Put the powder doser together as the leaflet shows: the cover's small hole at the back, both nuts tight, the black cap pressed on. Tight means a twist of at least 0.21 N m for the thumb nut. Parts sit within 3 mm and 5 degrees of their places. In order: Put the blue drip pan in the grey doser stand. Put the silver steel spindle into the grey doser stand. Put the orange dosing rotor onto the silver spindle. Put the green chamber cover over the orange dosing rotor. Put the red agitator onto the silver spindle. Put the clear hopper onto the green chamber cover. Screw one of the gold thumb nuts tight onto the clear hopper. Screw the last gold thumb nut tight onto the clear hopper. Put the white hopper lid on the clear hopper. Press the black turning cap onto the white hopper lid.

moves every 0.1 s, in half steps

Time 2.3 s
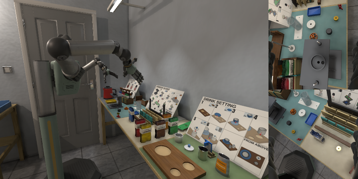C511 R497523494519567572586523455126t500425645i523574647m500574647r477574647e413480402 L433537616556567452418538458126t500576645i523426647m500426647r477426647e327520661

R497498500 L497498500
Li500498499r500498499
Li500490495r500490495
Li500486493r500486493
Li500480489r500480489
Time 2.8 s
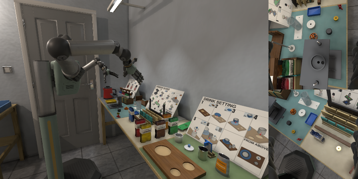C511 R497523494519567572586523455126t500425645i523574647m500574647r477574647e413480402 L433537616556567452418538458126t500576645i523415641m500426647r477415641e327520661

Li500485491r500485491
Li500487491r500487491
Li500491493r500491493
hold
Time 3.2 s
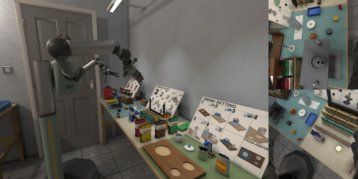C511 R497523494519567572586523455126t500425645i523574647m500574647r477574647e413480402 L433537616556567452418538458126t500576645i523399630m500426647r477399630e327520661

hold
R497494500 L497494500
R497482500e503484500 L497484500e500484500
R496466501e503466500 L497468500e500468500
R496452501e503456500 L496454501e502456499
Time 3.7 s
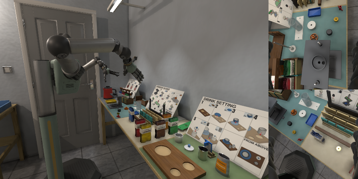C511 R497519494519567572586523455126t500425645i523574647m500574647r477574647e413476402 L433534616556567452418538458126t500576645i523399630m500426647r477399630e327516661

R497446500e504454502 L496446501e504454499
R497448500e504456502 L497446500e504454499
R497456500e503458500 L497456500e503458500
R497458500e503460500 L497460500e502460499
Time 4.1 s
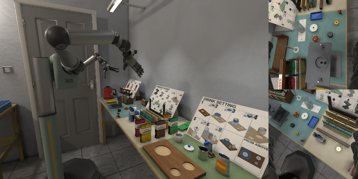C511 R497508494520567572586523455126t500425645i523574647m500574647r477574647e413466402 L433523616556567451418538458126t500576645i523399630m500426647r477399630e328506661

R497458500e503460500 L497458500e502460499
R496456501e503460500 L497456500e502458499
R496458501e503460500 L497460500e500460500
R496464501e503460500 L497464500e500462500
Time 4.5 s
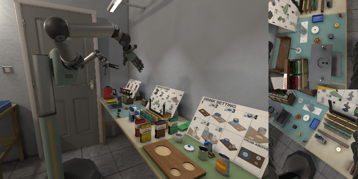C511 R497499494519567572586523455126t500425645i523574647m500574647r477574647e413458402 L433514616556567451418538458126t500576645i523399630m500426647r477399630e328497661

R497476500e504468499 L496476501e497472500
hold
L497498500
hold
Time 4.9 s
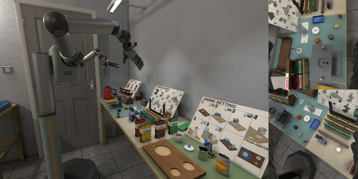C511 R497497494519567572586523455126t500425645i523574647m500574647r477574647e413454402 L433511616556567452418538458126t500576645i523399630m500426647r477399630e327494661

hold
hold
B500499501
B499494506
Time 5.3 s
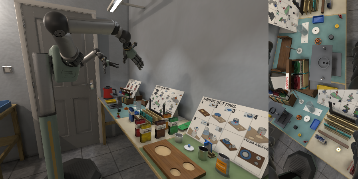C511 R497497494519567572586523455126t500425645i523574647m500574647r477574647e413454402 L433511616556567452418538458126t500576645i523399630m500426647r477399630e327494661

B499485514
B498475522
B498467530
B497459537
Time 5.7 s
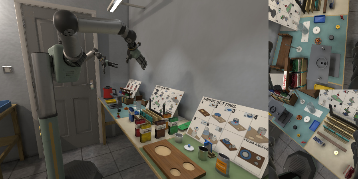C511 R504496496514567573589523462126t500425645i523574647m500574647r477574647e425454399 L431511613560567456421538452126t500576645i523399630m500426647r477399630e324494652

B497451545
B497445550
B497442553
B497438556
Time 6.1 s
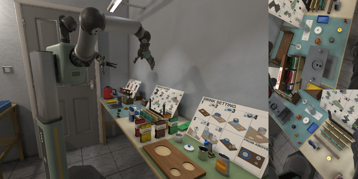C511 R518497500504567574594523474126t500425645i523574647m500574647r477574647e455454393 L430511606565567464428538442126t500576645i523399630m500426647r477399630e317494629

B498436559
B498436559
B497437558
R497498500 B497439555
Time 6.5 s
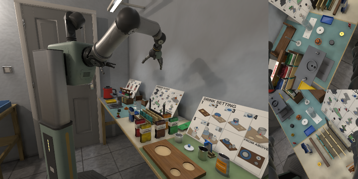C511 R537497510489567573597523493126t500425645i523574647m500574647r477574647e493454393 L430511597571567478441538429126t500576645i523399630m500426647r477399630e315494600

B497444551
B497448548
B498455541
B498463534
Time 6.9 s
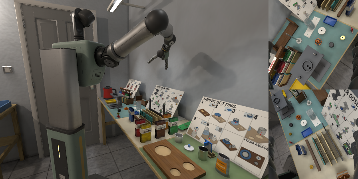C511 R549497519479567571597523506126t500425645i523574647m500574647r477574647e522454397 L431511590573567488452538421126t500576645i523399630m500426647r477399630e316494577

B498471527
B498481518
B499490510
hold
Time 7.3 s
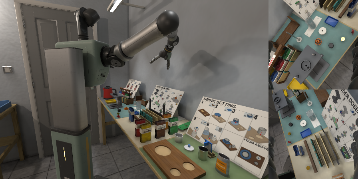C511 R553497523476567570597524511126t500425645i523574647m500574647r477574647e534454400 L432511588573567491455538419126t500576645i523399630m500426647r477399630e317494567

hold
hold
hold
hold
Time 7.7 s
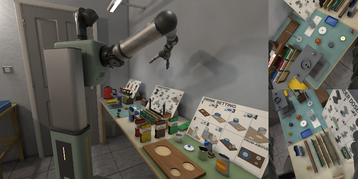C511 R552497523476567570597523511126t500425645i523574647m500574647r477574647e534454400 L431511589574567491455538419126t500576645i523399630m500426647r477399630e318494567

hold
hold
hold
hold
